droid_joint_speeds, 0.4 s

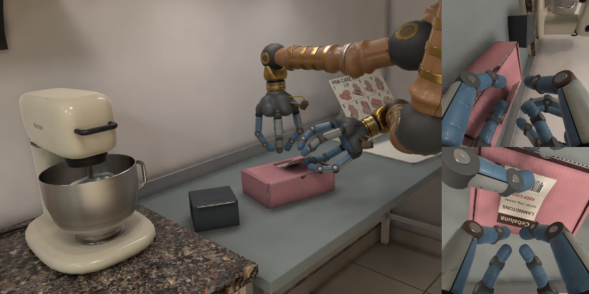R joints -57 47 69 71 -43 -92 -47, 713 19 990, -1 0 -100, 74 67 -1, 29, tips 0 -26 178, 23 0 177, 0 23 177, -23 0 177. L joints -7 13 -54 80 -56 -107 -34, 586 38 985, 61 70 -38, -37 67 64, 49, tips 0 34 179, 35 0 179, 0 -35 179, -35 0 179. Torso joints 605. Base. Camera -85 955 1351, 73 -63 -27, -67 -74 -8

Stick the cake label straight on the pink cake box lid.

[-0.11, -0.14, -0.05, 0.07, 0.14, 0.00, -0.34, 0.89, 0.000, 0.015, -0.001, -0.015, 0.000, -0.001, 0.000, -0.014, -0.001, 0.012, 0.000, -0.001, 0.00, 0.00, 0.00, 0.00, 0.00, 0.00, 0.00, 0.74, 0.000, 0.000, 0.000, 0.000, 0.000, 0.000, 0.000, 0.000, 0.000, 0.000, 0.000, 0.000, 0.000, 0.000, 0.000, 0.000]
